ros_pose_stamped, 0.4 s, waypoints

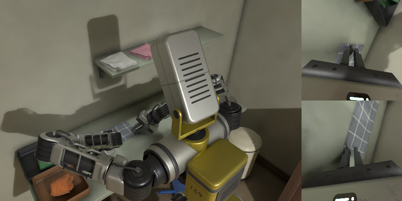R 457 -69 28, 55 45 -70, 57 42 71, 14. L 482 154 28, 69 15 -71, 71 6 70, 14. Base. Camera -303 468 917, 61 -52 -60, -65 -76 0
right_pose: {position: {x: 0.4575, y: -0.0687, z: 0.0280}, orientation: {x: 0.412, y: 0.826, z: 0.350, w: 0.160}}
right_gripper: {position: 0.0136}
left_pose: {position: {x: 0.4824, y: 0.1537, z: 0.0281}, orientation: {x: 0.613, y: 0.691, z: 0.311, w: 0.224}}
left_gripper: {position: 0.0137}
base: {forward: 0.0000, left: 0.0000, turn_left: 0.000}

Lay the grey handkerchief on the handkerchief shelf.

right_pose: {position: {x: 0.4224, y: -0.0980, z: 0.0561}, orientation: {x: 0.412, y: 0.826, z: 0.350, w: 0.160}}
left_pose: {position: {x: 0.4346, y: 0.1497, z: 0.0554}, orientation: {x: 0.613, y: 0.691, z: 0.311, w: 0.224}}
